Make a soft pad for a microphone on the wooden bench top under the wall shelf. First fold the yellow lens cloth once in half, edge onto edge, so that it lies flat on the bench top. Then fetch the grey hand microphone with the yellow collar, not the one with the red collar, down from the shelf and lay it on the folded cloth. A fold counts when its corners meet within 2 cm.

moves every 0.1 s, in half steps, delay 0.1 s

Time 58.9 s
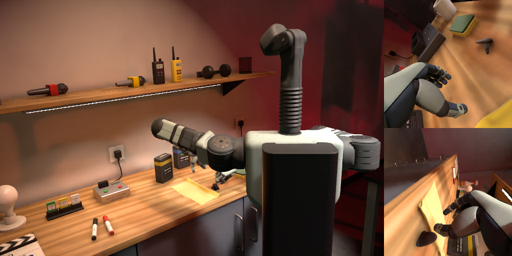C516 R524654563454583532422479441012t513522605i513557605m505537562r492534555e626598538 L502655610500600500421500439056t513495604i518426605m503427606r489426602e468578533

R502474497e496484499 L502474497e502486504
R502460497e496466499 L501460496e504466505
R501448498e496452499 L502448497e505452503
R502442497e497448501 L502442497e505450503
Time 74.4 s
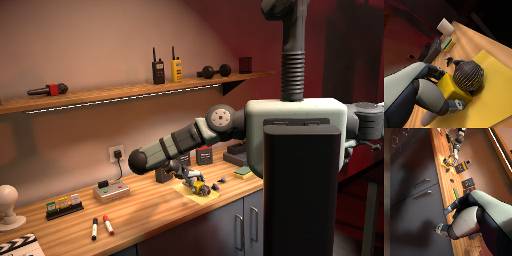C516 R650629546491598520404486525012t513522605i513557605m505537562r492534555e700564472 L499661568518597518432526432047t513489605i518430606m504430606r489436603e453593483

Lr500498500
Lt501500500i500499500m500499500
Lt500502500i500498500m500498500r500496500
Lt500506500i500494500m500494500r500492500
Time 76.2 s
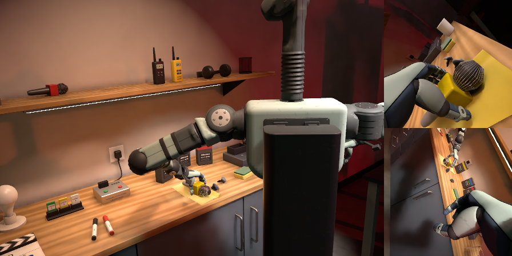C516 R650629546491598520404486525012t513522605i513557605m505537562r492534555e700564472 L499661568518597518432526432074t513504604i517418605m503417605r489417602e453594483

hold
hold
hold
L501478498
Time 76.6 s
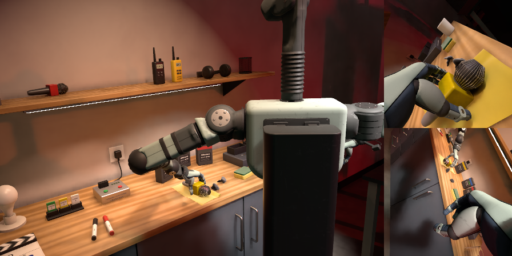C516 R650629546491598520404486525012t513522605i513557605m505537562r492534555e700564472 L499661568518597518432526432074t513504604i517418605m503417605r489417602e453594483

L501456498
L499444497
L500446493
L502444490
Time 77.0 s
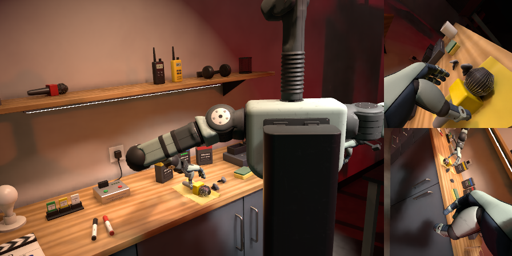C516 R650629546491598520404486525012t513522605i513557605m505537562r492534555e700564472 L499653568518597518432526432074t513504604i517418605m503417605r489417602e452590482

L506438487e498494482
L511422484e500498478
L514412480
L515418479
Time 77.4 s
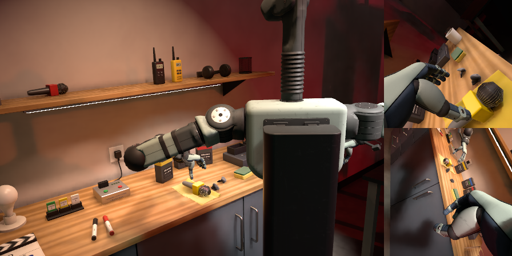C516 R650629546491598520404486525012t513522605i513557605m505537562r492534555e700564472 L500638565518597518432526432074t513504604i517418605m503417605r489417602e451588478

L513436482
L508464488
hold
hold
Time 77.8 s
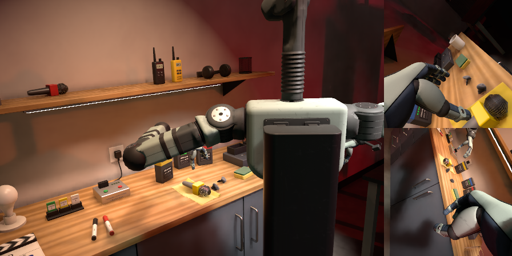C516 R650629546491598520404486525012t513522605i513557605m505537562r492534555e700564472 L503627563518597518432526431074t513504604i517418605m503417605r489417602e451587476

hold
hold
hold
hold
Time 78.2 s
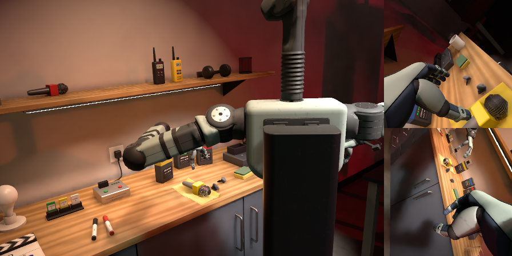C516 R650629546491598520404486525012t513522605i513557605m505537562r492534555e700564472 L502628563518597518432526432074t513504604i517418605m503417605r489417602e451587476

hold
hold
hold
hold
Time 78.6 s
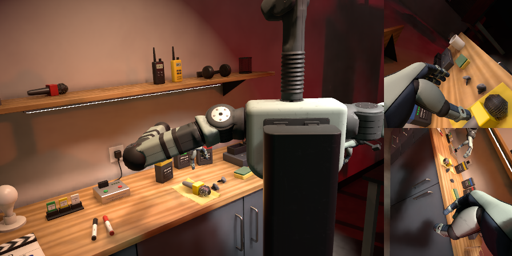C516 R650629546491598520404486525012t513522605i513557605m505537562r492534555e700564472 L502628563518597518432526432074t513504604i517418605m503417605r489417602e451587476

done
